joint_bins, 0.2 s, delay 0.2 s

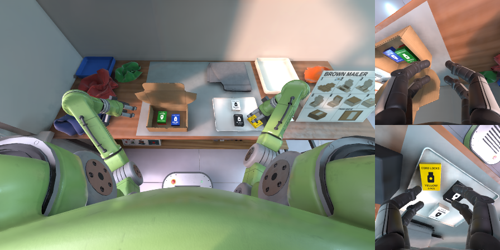R joints 32 -16 75 50 58 -132 -105, 470 -394 82, 14 11 -98, -55 83 1, 61, tips 19 -39 146, 18 38 146, -18 38 146, -18 -38 146. L joints 32 -26 61 91 80 -137 -83, 465 306 149, 45 -25 -86, 42 90 -4, 29, tips 18 23 147, 18 -23 147, -18 -23 147, -18 22 147. Torso joints 699. Base. Head 0 64. Camera 94 -1 725, 44 0 -90, 0 -100 0

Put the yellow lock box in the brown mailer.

129 130 125 128 126 131 125 124 128 128 128 128 128 128 128 128 128 128 128 128 128 128 128 128 128 128 128 59 128 128 128 128 128 128 128 128 128 128 128 128 128 128 128 128 128 128
